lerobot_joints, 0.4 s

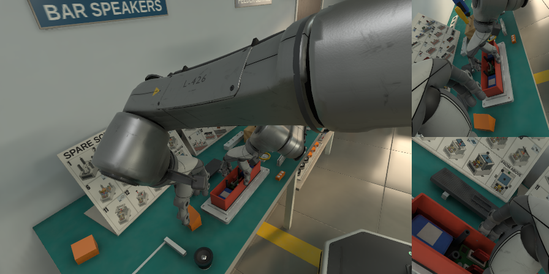R joints 69 -1 -86 78 30 -89 107, 595 205 54, 2 0 -100, 99 -15 2, 53, tips 13 15 134, 25 84 135, 7 85 135, -11 85 131. L joints 83 89 -96 88 144 -63 -81, 565 485 219, 0 0 -100, -21 98 0, 66, tips 12 -10 134, 26 -92 135, 7 -92 135, -11 -44 71. Torso joints 705. Base. Camera 347 744 565, 48 -73 -49, -86 -49 -11
{"right_j1.pos": 69.1, "right_j2.pos": -0.8, "right_j3.pos": -85.6, "right_j4.pos": 77.8, "right_j5.pos": 30.0, "right_j6.pos": -88.8, "right_j7.pos": 107.0, "right_grip.pos": 52, "right_thumb_x.pos": 12.7, "right_thumb_y.pos": 14.7, "right_thumb_z.pos": 133.7, "right_index_x.pos": 24.7, "right_index_y.pos": 84.1, "right_index_z.pos": 135.3, "right_middle_x.pos": 6.7, "right_middle_y.pos": 84.5, "right_middle_z.pos": 134.8, "right_ring_x.pos": -11.2, "right_ring_y.pos": 84.8, "right_ring_z.pos": 131.0, "left_j1.pos": 83.4, "left_j2.pos": 89.1, "left_j3.pos": -95.7, "left_j4.pos": 87.9, "left_j5.pos": 143.9, "left_j6.pos": -62.7, "left_j7.pos": -80.9, "left_grip.pos": 64, "left_thumb_x.pos": 11.9, "left_thumb_y.pos": -9.7, "left_thumb_z.pos": 133.6, "left_index_x.pos": 25.7, "left_index_y.pos": -92.0, "left_index_z.pos": 135.1, "left_middle_x.pos": 6.7, "left_middle_y.pos": -92.3, "left_middle_z.pos": 135.4, "left_ring_x.pos": -10.6, "left_ring_y.pos": -43.7, "left_ring_z.pos": 71.3, "t1.pos": 705.4, "forward.pos": 0.0, "left.pos": 0.0, "turn_left.pos": 0.0}

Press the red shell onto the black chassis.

{"right_j1.pos": 68.7, "right_j2.pos": -0.9, "right_j3.pos": -85.9, "right_j4.pos": 77.6, "right_j5.pos": 29.9, "right_j6.pos": -88.6, "right_j7.pos": 107.0, "right_grip.pos": 37, "right_thumb_x.pos": 14.7, "right_thumb_y.pos": 42.4, "right_thumb_z.pos": 129.6, "right_index_x.pos": 24.0, "right_index_y.pos": 69.2, "right_index_z.pos": 133.2, "right_middle_x.pos": 5.9, "right_middle_y.pos": 76.6, "right_middle_z.pos": 133.8, "right_ring_x.pos": -11.2, "right_ring_y.pos": 80.8, "right_ring_z.pos": 131.0, "left_j1.pos": 83.5, "left_j2.pos": 89.1, "left_j3.pos": -95.7, "left_j4.pos": 87.8, "left_j5.pos": 143.9, "left_j6.pos": -62.9, "left_j7.pos": -80.8, "left_grip.pos": 64, "left_thumb_x.pos": 12.2, "left_thumb_y.pos": -9.8, "left_thumb_z.pos": 133.6, "left_index_x.pos": 25.7, "left_index_y.pos": -91.6, "left_index_z.pos": 135.1, "left_middle_x.pos": 6.6, "left_middle_y.pos": -92.5, "left_middle_z.pos": 135.4, "left_ring_x.pos": -10.5, "left_ring_y.pos": -43.7, "left_ring_z.pos": 71.4, "t1.pos": 704.5, "forward.pos": 0.0, "left.pos": -0.1, "turn_left.pos": 0.0}
